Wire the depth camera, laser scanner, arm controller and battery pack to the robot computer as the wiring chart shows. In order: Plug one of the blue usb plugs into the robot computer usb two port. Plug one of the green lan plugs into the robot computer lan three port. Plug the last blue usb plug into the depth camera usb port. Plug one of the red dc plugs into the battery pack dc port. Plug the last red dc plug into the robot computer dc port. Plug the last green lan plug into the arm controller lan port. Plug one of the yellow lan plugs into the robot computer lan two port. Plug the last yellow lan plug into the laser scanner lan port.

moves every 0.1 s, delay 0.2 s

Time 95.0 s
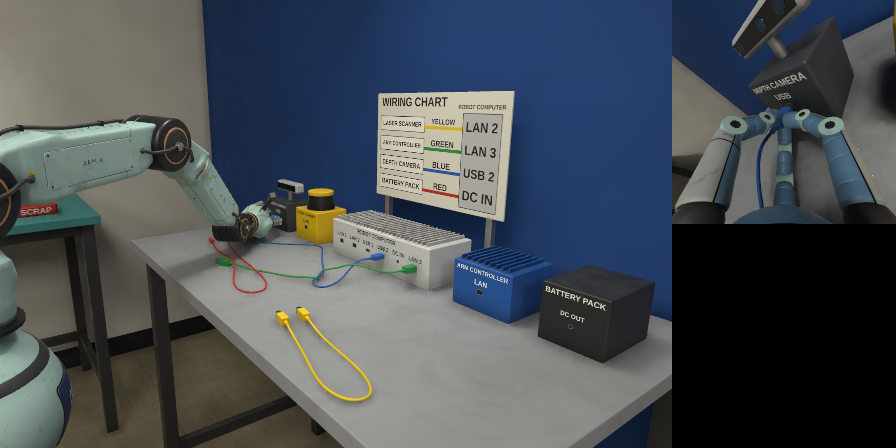C514 R452585612526512596535591479005t500489646i506503643m489507647e416520489

hold
hold
R502500501t499509496i498500500
R500500499
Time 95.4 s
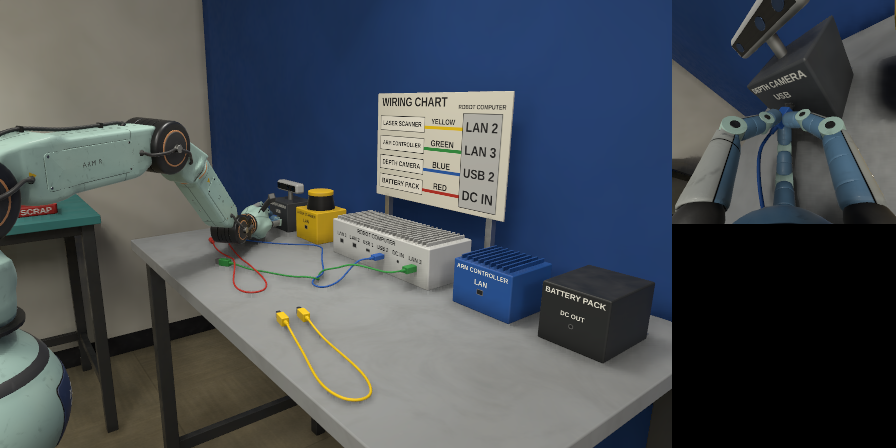C514 R452585612528511595535591479006t500489646i506503643m489507647e415521490

R498500499
R497500500
hold
hold
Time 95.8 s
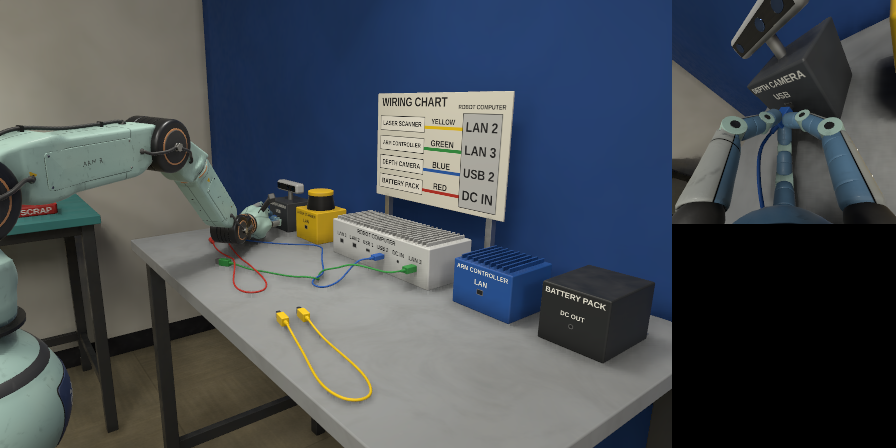C514 R452585612528511595535591479005t500488647i505504643m489507647e415520490

hold
Rt499509496i499498499m507490495
hold
R499500500
R499499501
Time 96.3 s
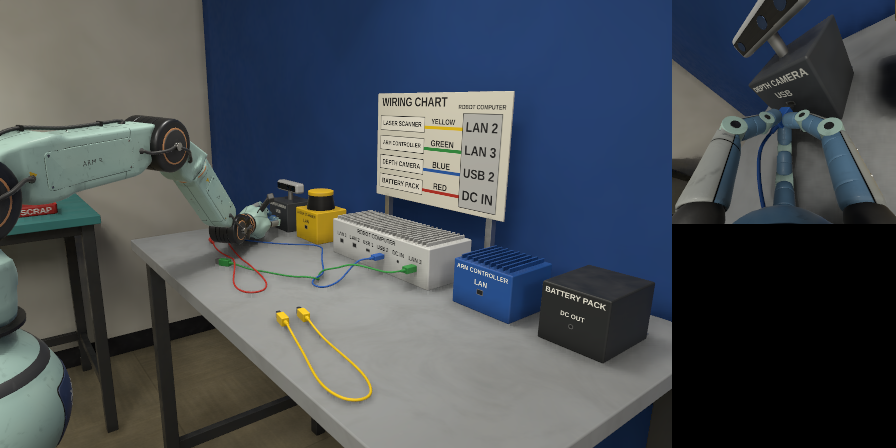C514 R451585612528511595535591479005t500488647i505504643m489507647e415520490

hold
R501500501
R502501501
R502501501
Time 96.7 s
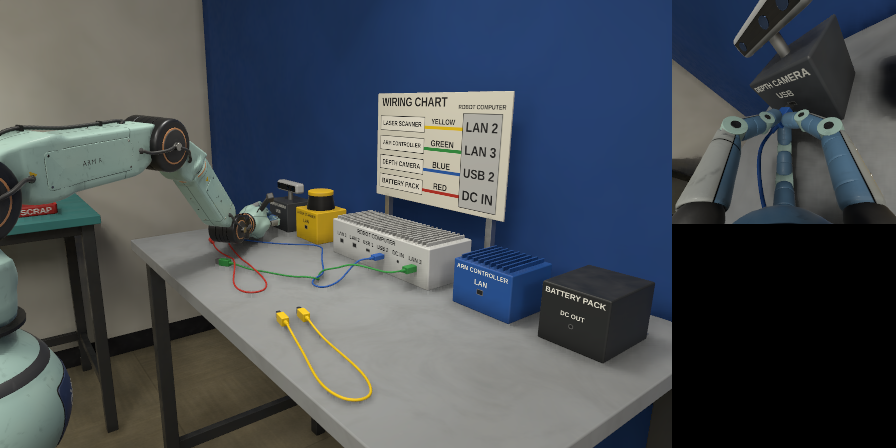C514 R451585612528511595535591479005t500489647i505503643m489507647e414520490

R502500502
R503500502
R504500502
R504500502
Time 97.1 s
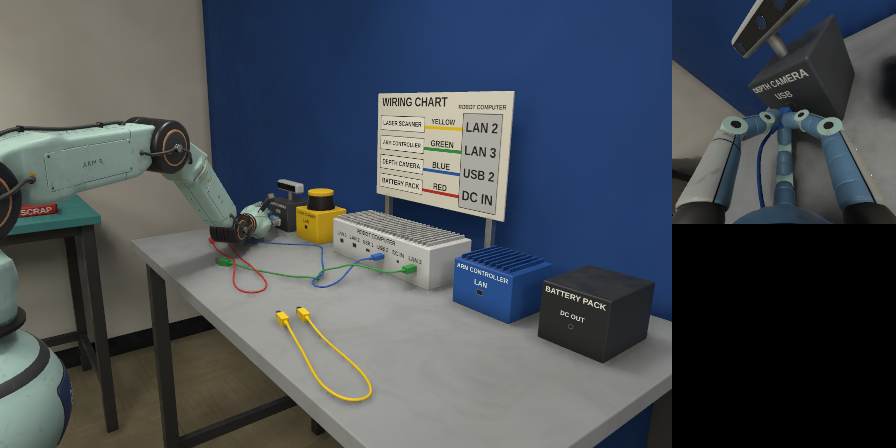C514 R451585612528511595535591479005t500489647i505503643m489507647e415521490

R504501502t499509496i498499499m509492495
R502501501
hold
Rt499508496i500501500m509491494
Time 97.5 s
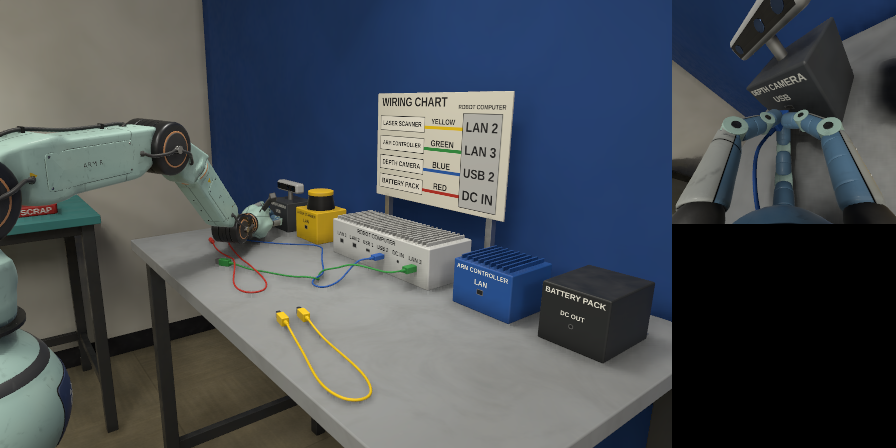C514 R452585613528511595535591479004t500489647i504502643m488506647e415521490

hold
R500500500
R499500499t499508496i498499499m510492494
R499500498
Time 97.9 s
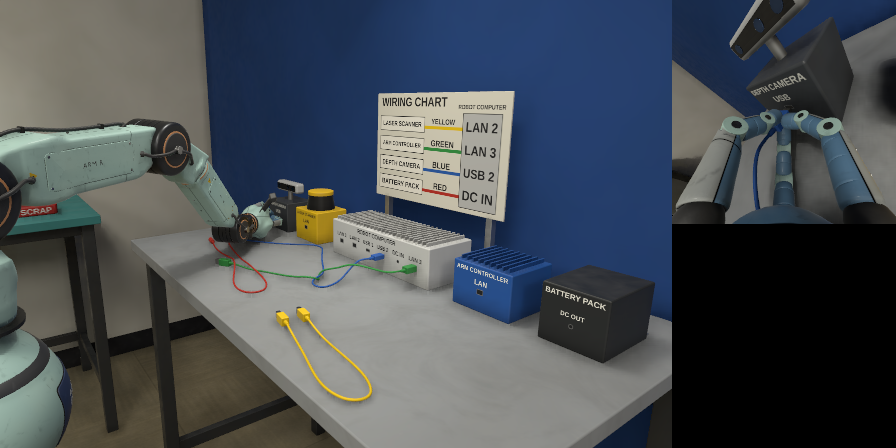C514 R452585613528511595535591479004t500489647i504503643m488507647e415521490

R500499497t499508496i501500500m509491494
R500498498
hold
Rt499508496i498498499
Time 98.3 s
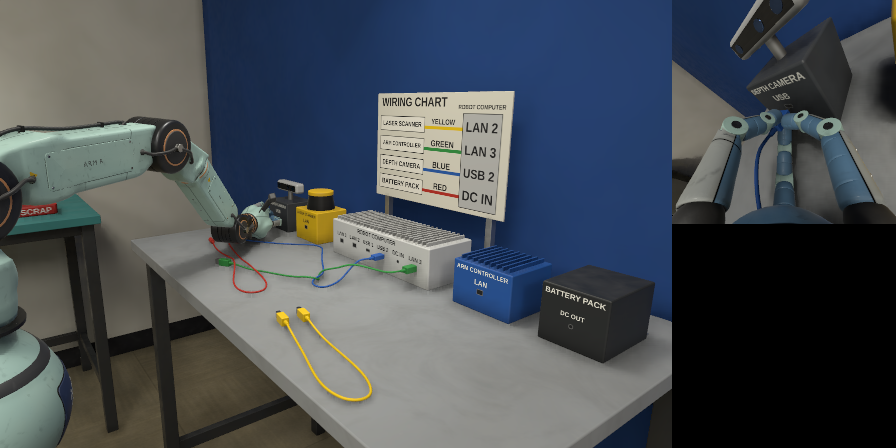C514 R452585612528511595535591479004t500489647i504503642m488508647e415520490

hold
hold
R501499500t499508496i501501501
R502498499
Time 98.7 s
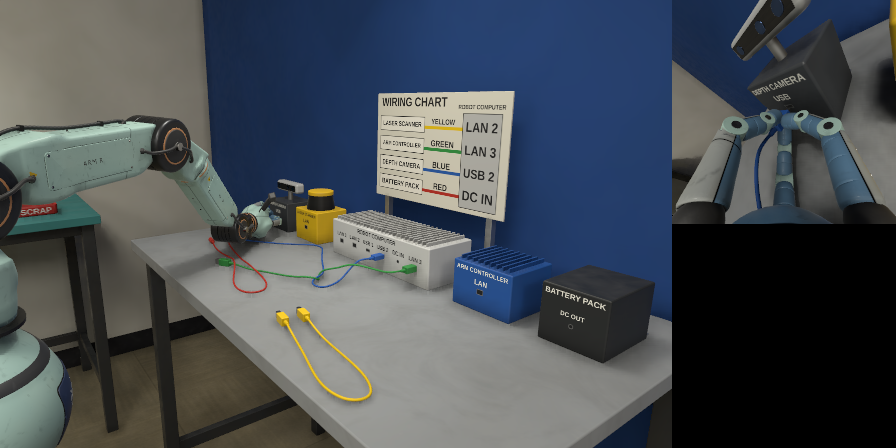C514 R452584612528511595535591479004t500489647i504502642m488508647e415520490

R502498499
hold
Rt499508496i499500499
hold
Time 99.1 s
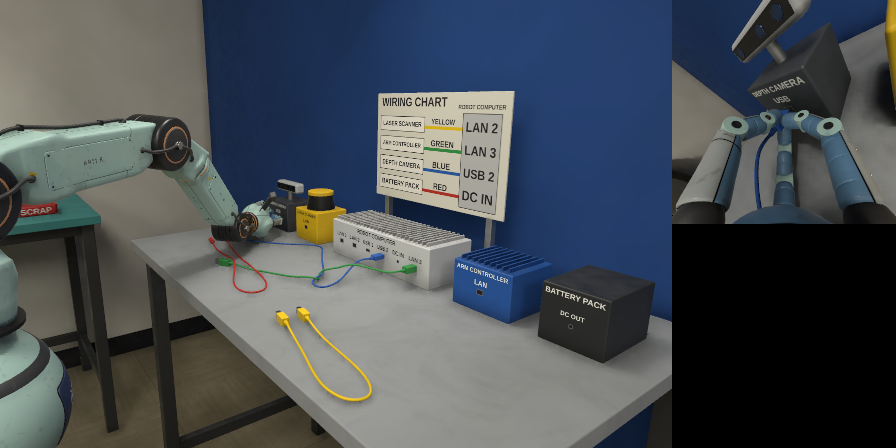C514 R453584611528511595535591479004t500489647i505503643m488508647e415519489

Rt499509495i497498498m511488492
R500500501t499511494i496497497m513487491
R501499501t499511495
R501499501t499510495m512488492
R502500501t499510495
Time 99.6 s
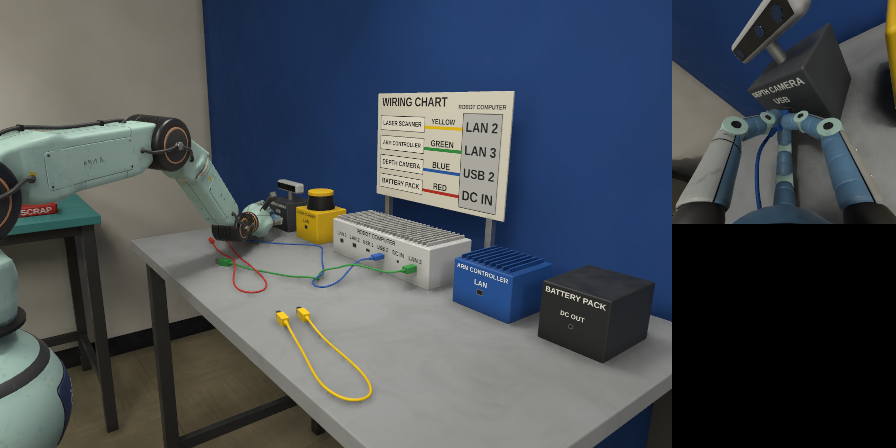C514 R453584612528511595535591479003t500489647i503502642m488508647e415519489

R502500501t499511494
R503500502
R503500502t499511495i497498499
R503501501t499510495
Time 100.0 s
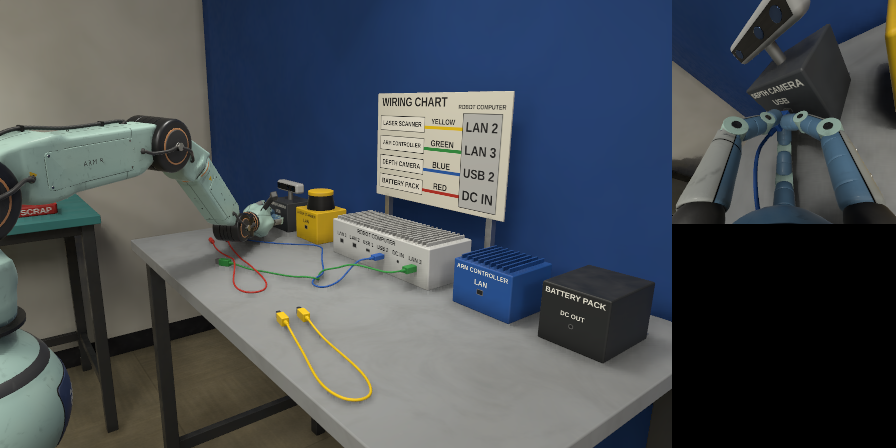C514 R453584612528511595535591479003t500489647i503502641m488507647e416520489

Rt499511495
Rt499511494i498499499
Rt499511494
Rt499511494
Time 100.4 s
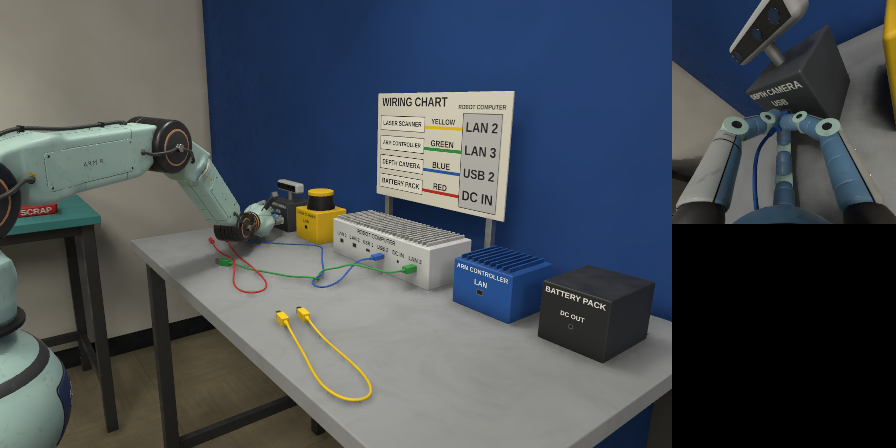C514 R454584612528511595535591479003t500489647i502502642m488507647e416520489

R502501502t499512493i497498498m515487490
R502501503t499513492i496498497m516487489
R502502503t498513493m515487490
R502503503t498513493
R503503504t498513493i496498498
Rt498513493
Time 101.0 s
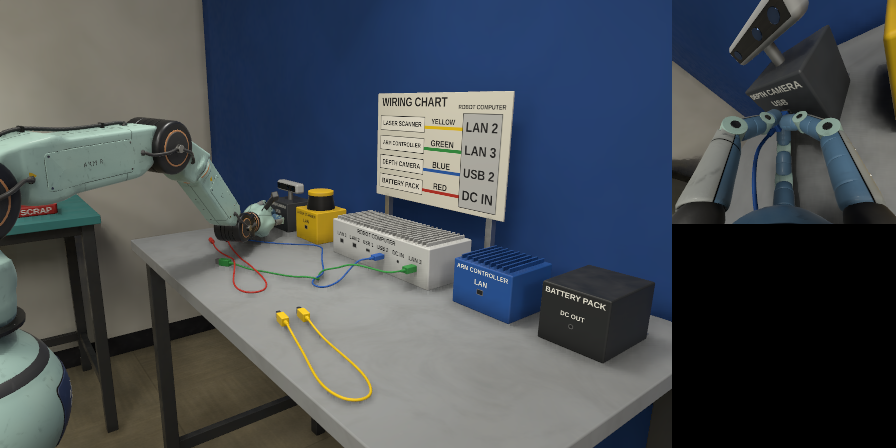C514 R454584612528511595535591479003t500489646i502502641m488507646e416521489

R502503504t498513493
Rt498513493
Rt498513493
Rt498513493
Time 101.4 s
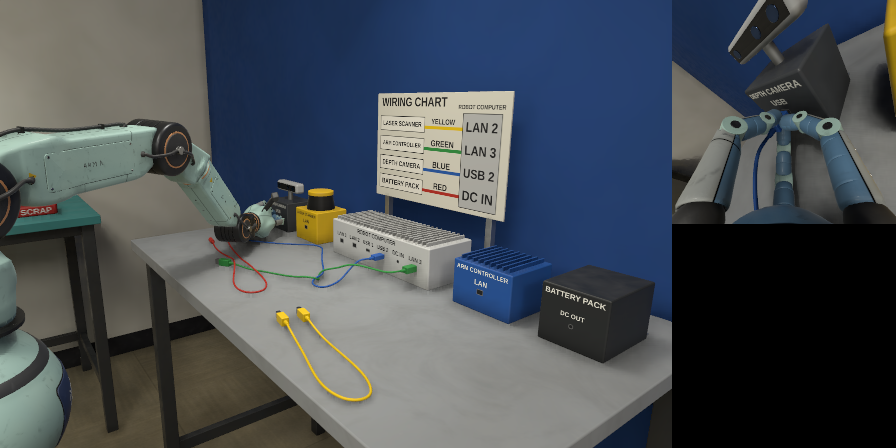C514 R454584612528511595535591479003t500489646i503501641m488507646e416522489

Rt498513494
Rt498513494
Rt498513494
Rt498514493m517487489
Rt498514492m517486488
R503503503t498514492
R503504503t498514493i495498498m516486489
R503504504t498514493
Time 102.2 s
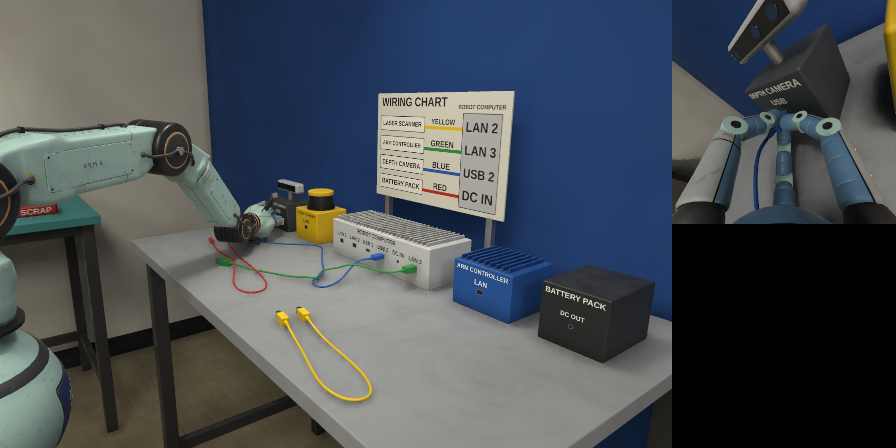C514 R454584612528511595535591479003t500489646i503501641m488507646e416522489

Rt498514493
Rt498514493
Rt498514493
Rt498514493
Rt498514493
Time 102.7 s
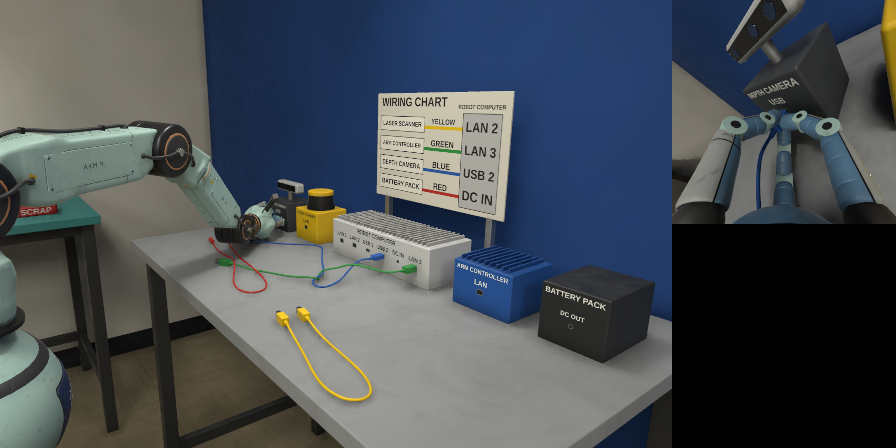C514 R454585612528511595535591479003t500489646i503501641m488507646e416522489

Rt498514493
R500501501t499511495i496499498m512489492
Rt500504499i499500500m504496498
R499502501499501500500t500499500i501500500m499500500
R497502501498504501500t500497500i503501500m497501500
R495502502498508502500t500495499i505503500m496502499
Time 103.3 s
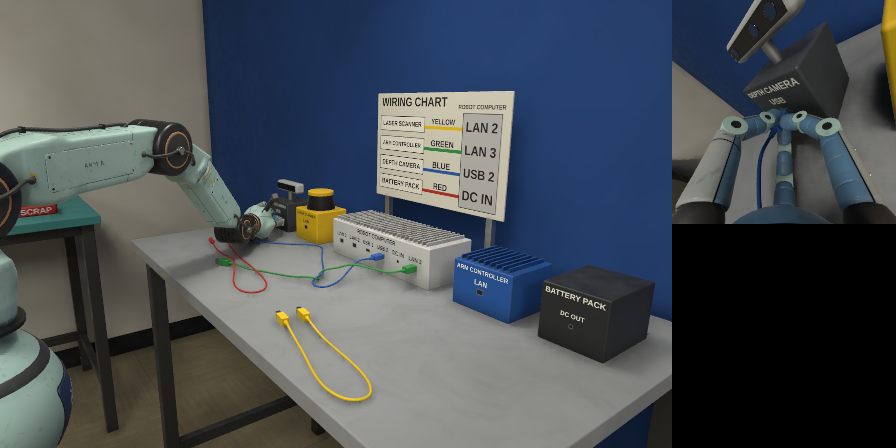C514 R454585612528511595535591479004t500489647i503502642m488508647e416522489

R492502503498512503500t500493499i509505502m494502499
R492502504497514503500t500494500i510506504m494503500
R491502504497513503500t500497500i508505504m494503500
R492503502497511502500m496503501
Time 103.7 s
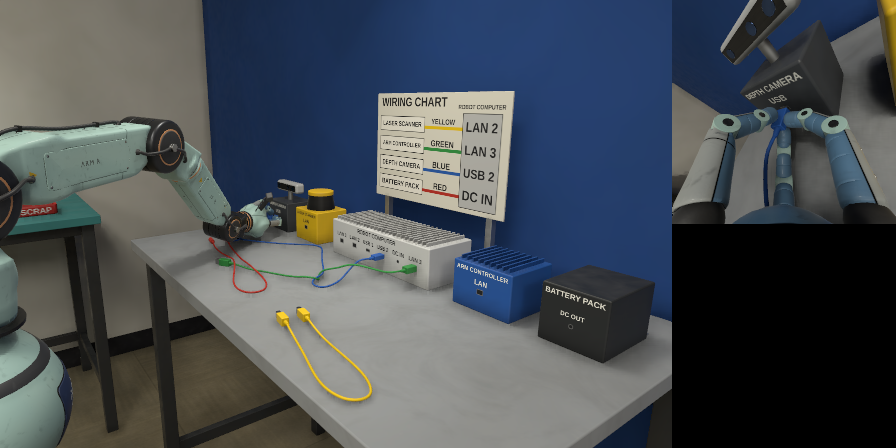C514 R452585613540515590529592472015t500482646i510505643m484509646e412521491

R495503501498507501500i503502502
Rm497503501
hold
Rm498503501
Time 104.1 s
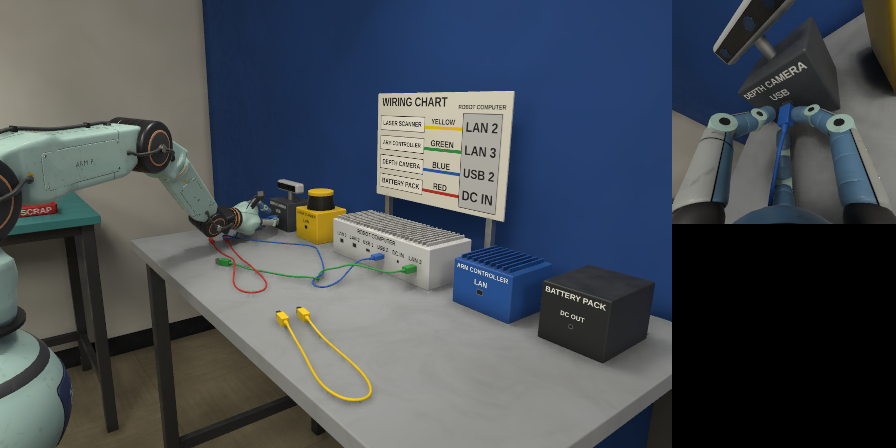C514 R450585614551519584522591466024t500480646i516509646m481510646e405521493

hold
Rt500504501i495497500m503500501
R501503500t500504500m504498500
R502502500t500505500i495497500m505497500
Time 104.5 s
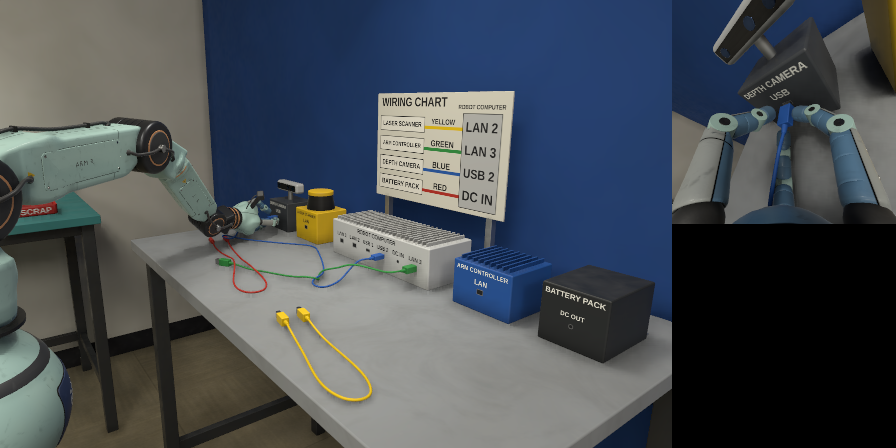C514 R450585614551519584522591466025t500480646i517509647m481511647e405521493

R502501500t500505500i500500499m506497500
Rt500505500
Rt500501499i497499499m503499498
Rt500509495i486493494m512493493
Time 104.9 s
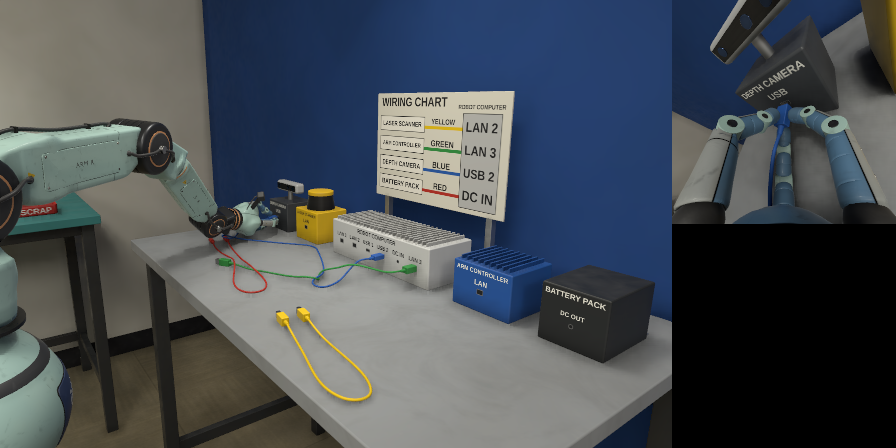C514 R451586614551519584522591466014t500486647i513507647m486508648e405522493

Rt500516491i478487487m521487486
Rt500518490i477487484m523486484
Rt500515493i482490489m516489489
Rt500517491i480489487m518487487
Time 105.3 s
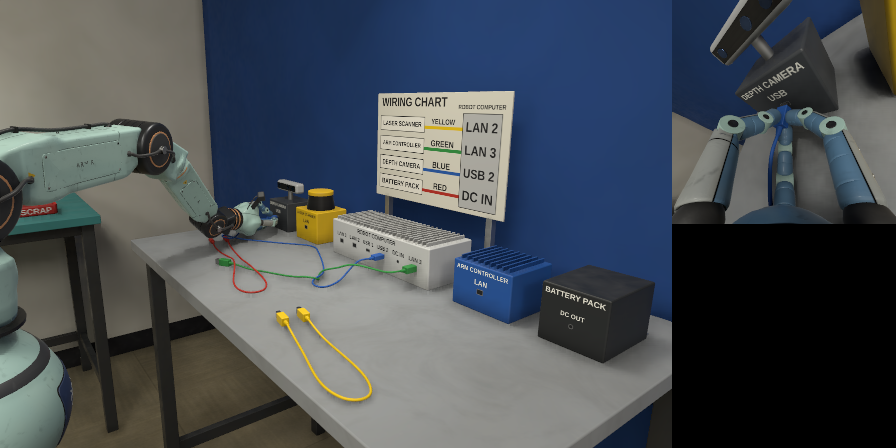C514 R451586614551519584522591466008t500487646i509505645m491508646e405522493

R500501501t500519489i477487483m521485484
R503500502t500521488i476486482m522484483
R506500504
R508499506t500520488
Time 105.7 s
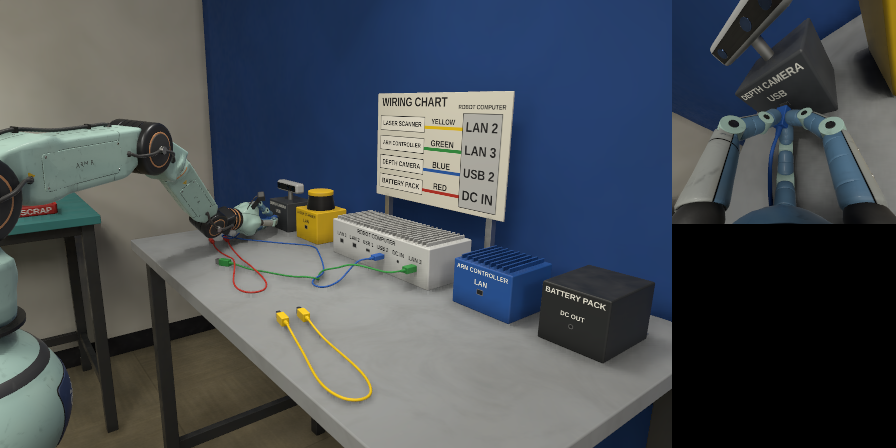C514 R451586614551519584522591466007t500488646i509505645m492508645e405522493

R507500506
R505500506
R505501507
R505501507
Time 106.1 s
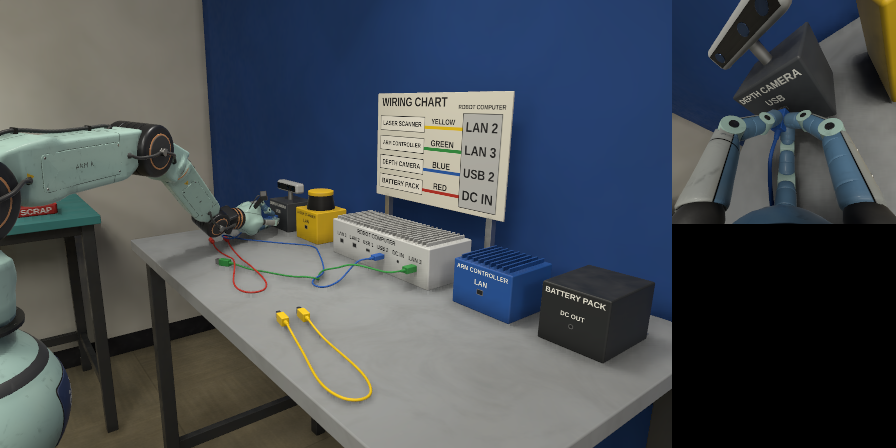C514 R453585614551519584522591466004t500489645i505505644m493509645e406523493

R505501507
hold
R503501506
R503501506
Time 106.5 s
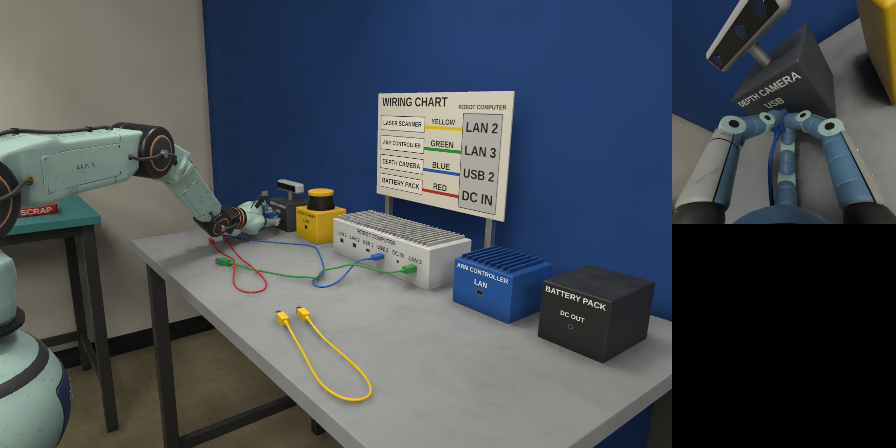C514 R454585614551519584522591466004t500489645i505505643m493510645e406523493

R504501506
hold
hold
hold
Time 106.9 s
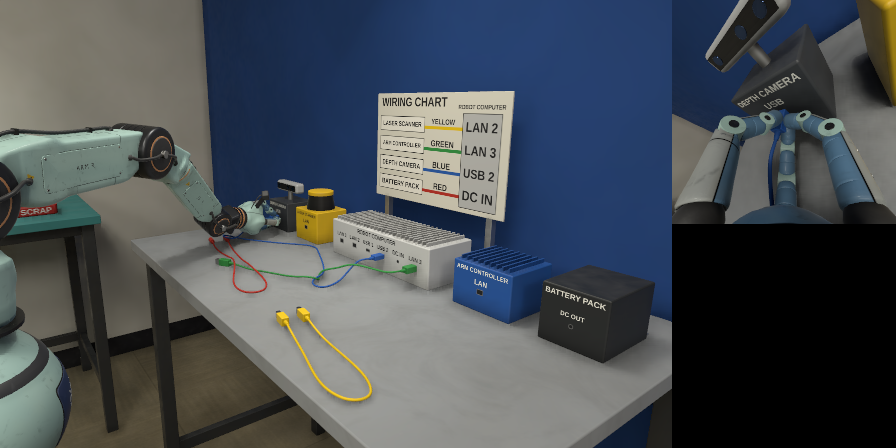C514 R454585614551519584522591466004t500490645i505505643m493510645e407524493

R500501502
R499501502
R498501502
R497501501
R497501501
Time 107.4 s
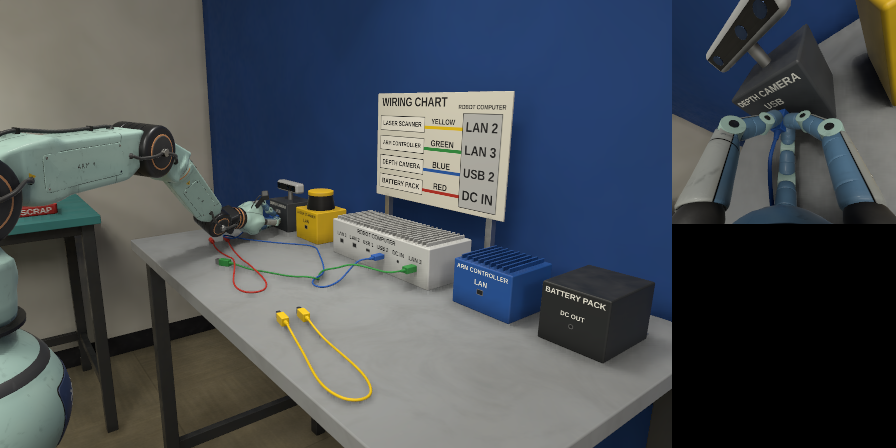C514 R454585614551519584522591466004t500489645i505505644m493510645e407523493

R497501501
hold
hold
R500500500500500500500
hold
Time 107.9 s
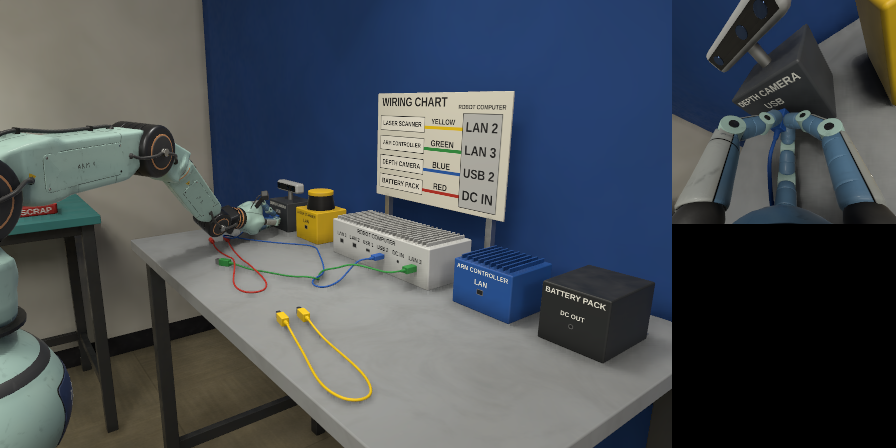C514 R453585614551519584522591466004t500489645i505505644m494510645e406523493

hold
hold
R500500500500500500500
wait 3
Ri481487485m520484484
R498500501t500511493i489492491m512489490
R497501502499499500500t500498499i504500499m499497498
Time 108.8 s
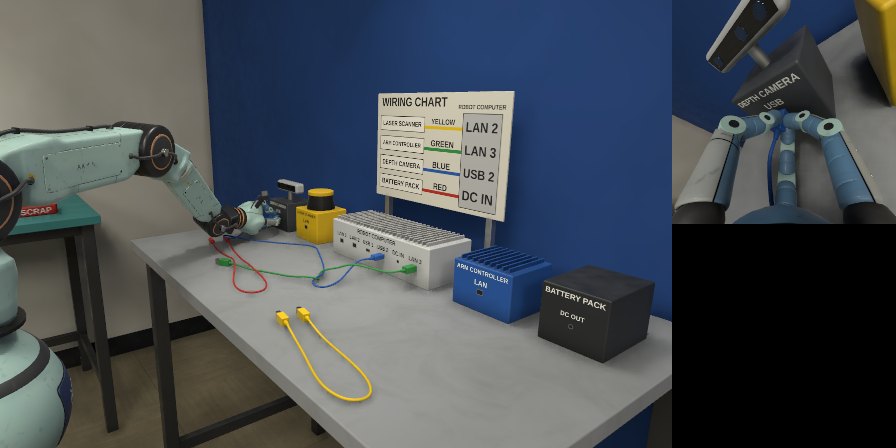C514 R454585614552518584522591466004t500489645i505505644m494509645e406523493

R497501502t500491501i513505502m490502501
Rt500490501i514507503m488503502
Rt500491502m488502503
Rt500497501i504503502
